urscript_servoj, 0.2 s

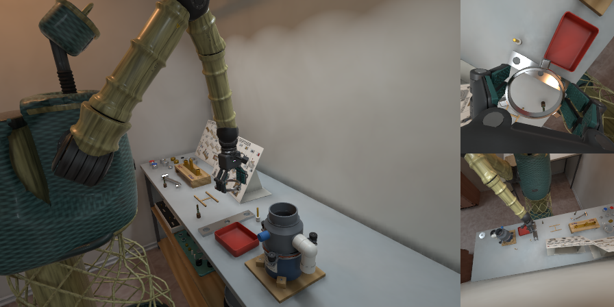R joints 143 5 20 128 -42 -24 125, 558 -90 187, 0 0 -100, -95 -31 0, 99. Torso joints 660. Base. Camera 175 -1021 667, 36 88 -32, 91 -41 -7
servoj([2.5044, 0.0868, 0.3571, 2.2335, -0.7253, -0.4181, 2.1837])
rq_move(29)
set_torso([0.660])
set_base([0.000, 0.000, 0.0000])

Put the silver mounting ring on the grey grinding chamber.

servoj([2.5528, 0.1954, 0.3136, 2.2464, -0.7637, -0.4919, 2.0781])
rq_move(62)
set_torso([0.659])
set_base([0.000, 0.000, -0.0004])
